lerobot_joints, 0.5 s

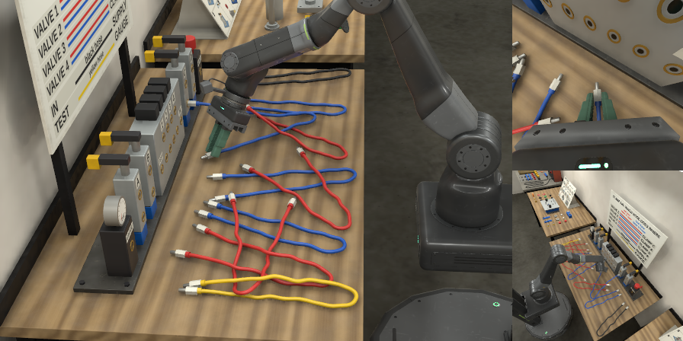R joints 7 40 75 31 47 -65, 666 -47 24, 40 33 -86, 64 -77 0, 15. Torso joints 324. Base. Camera 302 1563 1025, 13 -83 -54, -99 -13 -5
{"j1.pos": 7.1, "j2.pos": 39.9, "j3.pos": 75.4, "j4.pos": 31.1, "j5.pos": 46.7, "j6.pos": -64.7, "grip.pos": 13, "t1.pos": 323.9, "forward.pos": 0.0, "left.pos": 0.0, "turn_left.pos": 0.0}

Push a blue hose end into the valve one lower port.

{"j1.pos": 7.0, "j2.pos": 36.8, "j3.pos": 74.0, "j4.pos": 29.1, "j5.pos": 50.6, "j6.pos": -61.7, "grip.pos": 0, "t1.pos": 323.9, "forward.pos": 0.0, "left.pos": 0.0, "turn_left.pos": 0.0}
